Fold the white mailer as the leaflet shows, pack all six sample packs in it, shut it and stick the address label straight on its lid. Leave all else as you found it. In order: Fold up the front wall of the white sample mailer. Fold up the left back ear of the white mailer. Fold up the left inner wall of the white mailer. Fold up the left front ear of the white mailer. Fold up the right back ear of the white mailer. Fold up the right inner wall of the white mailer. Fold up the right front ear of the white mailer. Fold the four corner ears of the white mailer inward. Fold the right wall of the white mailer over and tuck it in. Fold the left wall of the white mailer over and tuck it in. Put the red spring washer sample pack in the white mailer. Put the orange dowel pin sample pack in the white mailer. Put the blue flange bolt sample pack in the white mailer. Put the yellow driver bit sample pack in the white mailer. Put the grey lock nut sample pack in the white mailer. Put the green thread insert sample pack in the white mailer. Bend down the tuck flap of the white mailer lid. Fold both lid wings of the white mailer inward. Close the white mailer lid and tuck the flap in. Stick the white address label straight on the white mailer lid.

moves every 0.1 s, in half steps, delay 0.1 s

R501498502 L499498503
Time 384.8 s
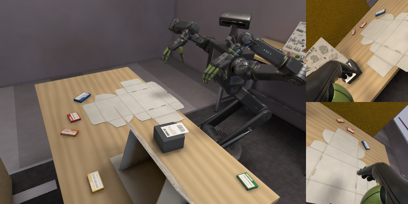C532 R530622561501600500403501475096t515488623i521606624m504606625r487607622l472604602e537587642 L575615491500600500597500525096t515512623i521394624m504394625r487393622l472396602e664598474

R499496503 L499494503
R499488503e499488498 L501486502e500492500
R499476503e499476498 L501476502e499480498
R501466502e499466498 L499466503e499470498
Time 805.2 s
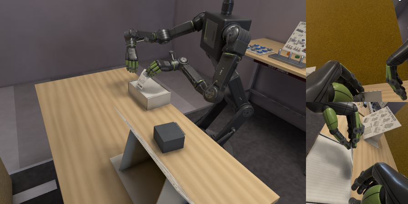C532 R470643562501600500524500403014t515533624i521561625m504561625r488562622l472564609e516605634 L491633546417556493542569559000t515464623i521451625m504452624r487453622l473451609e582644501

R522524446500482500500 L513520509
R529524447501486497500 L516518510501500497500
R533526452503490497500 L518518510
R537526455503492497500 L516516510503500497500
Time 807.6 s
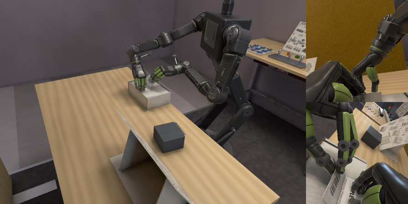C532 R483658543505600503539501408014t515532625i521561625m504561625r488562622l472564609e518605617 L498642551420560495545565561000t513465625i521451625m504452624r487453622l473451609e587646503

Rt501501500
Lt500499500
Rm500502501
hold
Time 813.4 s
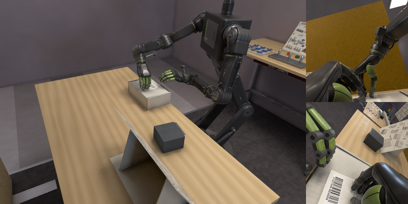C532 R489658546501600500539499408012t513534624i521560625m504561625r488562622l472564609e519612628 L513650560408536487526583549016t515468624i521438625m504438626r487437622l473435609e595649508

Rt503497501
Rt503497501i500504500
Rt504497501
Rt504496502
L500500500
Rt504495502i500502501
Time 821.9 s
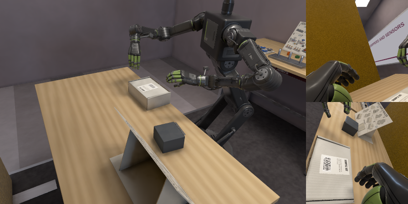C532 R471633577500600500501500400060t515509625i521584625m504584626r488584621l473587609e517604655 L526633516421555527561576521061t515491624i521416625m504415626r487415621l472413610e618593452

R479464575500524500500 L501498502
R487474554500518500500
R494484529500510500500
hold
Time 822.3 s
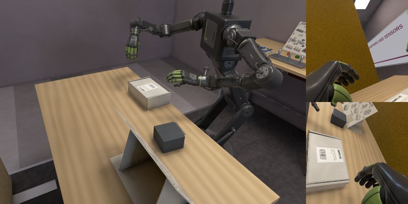C532 R468628590500600500487500401060t515509625i521584625m504584626r488585621l473587609e519602664 L526632517421555527561577521060t515491624i521416625m504415626r487415621l472413610e618592452

hold
hold
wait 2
L503498503
L504498505
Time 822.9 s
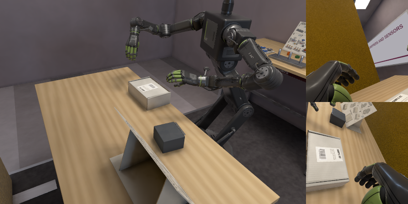C532 R468628589500600500487500401060t515509625i521584625m504584626r488585621l473587609e519602663 L525632516421555527561577521060t515491624i521416625m504415626r487415621l472413610e618593452

hold
hold
hold
hold
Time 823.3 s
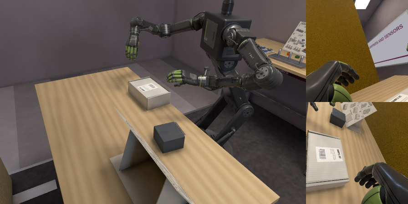C532 R468628589500600500487500401060t515509625i521584625m504584626r488585621l473587609e519602663 L526632517421555527561577521060t515491624i521416625m504415626r487415621l472413610e618593452

hold
hold
hold
hold
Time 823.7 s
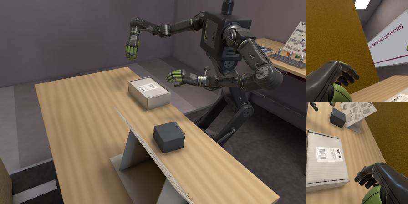C532 R468628589500600500487500401060t515509625i521584625m504584626r488585621l473587609e519602663 L526632517421555527561577521060t515491624i521416625m504415626r487415621l472413610e618593452

hold
hold
hold
hold
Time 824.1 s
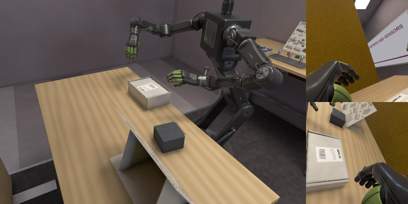C532 R468628589500600500487500401060t515509625i521584625m504584626r488585621l473587609e519602663 L526632517421555527561577521060t515491624i521416625m504415626r487415621l472413610e618593452

done
